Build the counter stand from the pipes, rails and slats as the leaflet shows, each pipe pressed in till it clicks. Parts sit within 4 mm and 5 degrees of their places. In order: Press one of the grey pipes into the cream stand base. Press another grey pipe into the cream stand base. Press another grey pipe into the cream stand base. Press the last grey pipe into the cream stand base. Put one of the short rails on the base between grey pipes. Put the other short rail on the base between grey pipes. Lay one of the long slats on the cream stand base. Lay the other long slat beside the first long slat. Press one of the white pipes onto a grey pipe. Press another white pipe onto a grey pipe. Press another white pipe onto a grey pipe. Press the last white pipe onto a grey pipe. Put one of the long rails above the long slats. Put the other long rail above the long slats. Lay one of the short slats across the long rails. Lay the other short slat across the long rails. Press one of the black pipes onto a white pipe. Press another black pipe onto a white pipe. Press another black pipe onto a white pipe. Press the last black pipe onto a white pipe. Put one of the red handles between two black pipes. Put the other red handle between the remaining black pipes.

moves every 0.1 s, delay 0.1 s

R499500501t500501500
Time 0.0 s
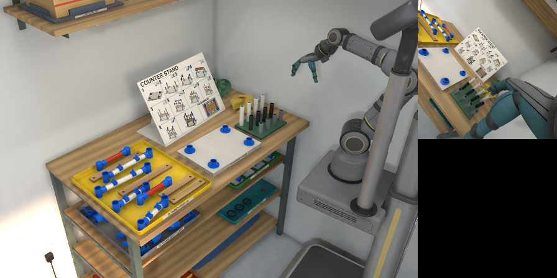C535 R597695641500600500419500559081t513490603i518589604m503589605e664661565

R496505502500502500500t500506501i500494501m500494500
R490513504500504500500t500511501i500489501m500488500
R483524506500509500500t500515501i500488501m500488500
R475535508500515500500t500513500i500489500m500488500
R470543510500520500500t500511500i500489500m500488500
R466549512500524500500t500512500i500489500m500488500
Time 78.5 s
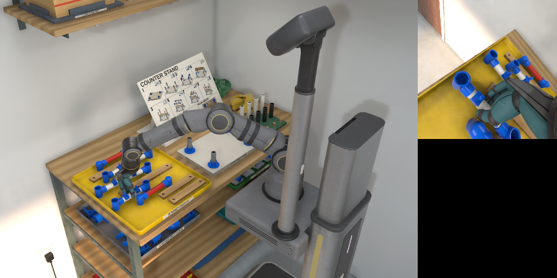C535 R431765545528592474432538563015t513527604i517554605m503554605e512687550

R500473501
R500483500
hold
hold
hold
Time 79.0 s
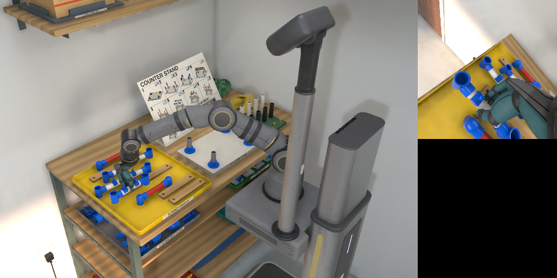C535 R431759545528592474432538563015t513527604i517554605m503554605e513685550

hold
R509497510499495500500
R518495520499490500500
R528492529500483501500
R535490534500478501500
R538489535500475501500
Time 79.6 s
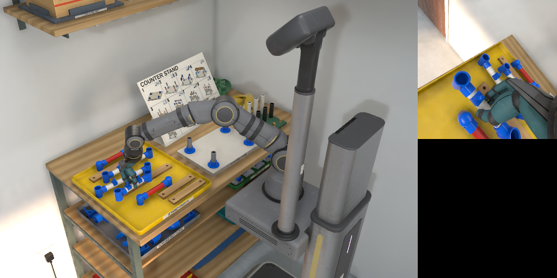C535 R435758549530592476427539557015t513527604i517554605m503554605e516681553

R538489536500474501500
R538488535500474500500e533478526
R537488534500473500500
R537487533500473500500
R537487533500473501500
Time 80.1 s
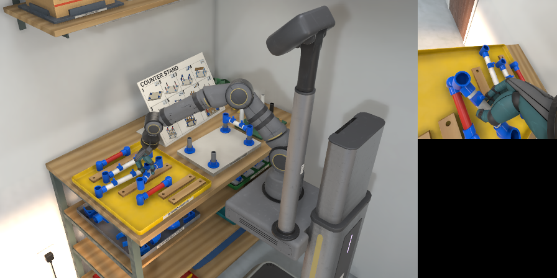C535 R450753564536593488411537526014t513527604i517553605m503554605e531669564

R539487534499473501500
R540488537499473501500
R541488539500473501500
R540488539500473500500
R540488537500473500500
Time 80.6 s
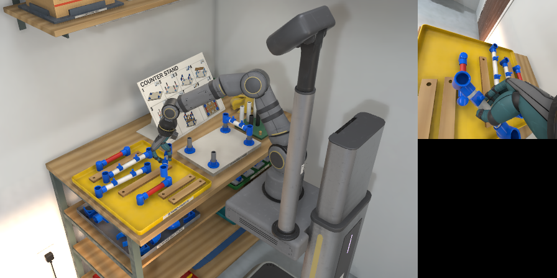C535 R463749577536593500407536497014t513527604i517553605m503554605e541665570

R539489536500473500500
R538489534499473501500
R538488534499473501500
R538488534499473501500
R539489535500473501500
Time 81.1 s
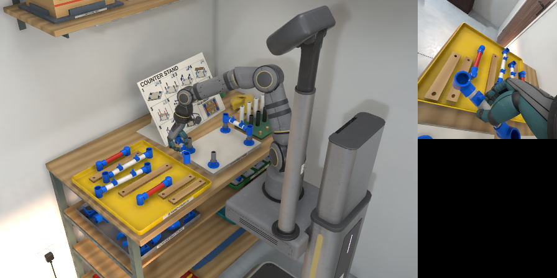C535 R479745592532594513414535462014t513527604i517553605m503554605e554663574

R539494535500473501500
R538500534500474500500
R531509528500477500500
R522515521500482500500
R513514512
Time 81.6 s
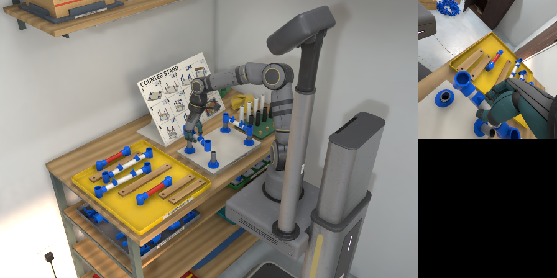C535 R491743604526594522430534437014t513527604i517553605m503554605e560664577

hold
R503504503
hold
hold
hold
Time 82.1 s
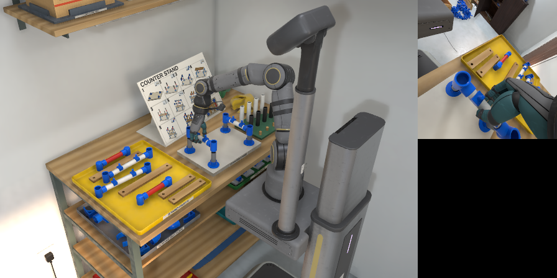C535 R494747607523594524436534431014t513527604i517553605m503554605e561665580

Rt500514495m501495498
hold
R500500500
hold
hold
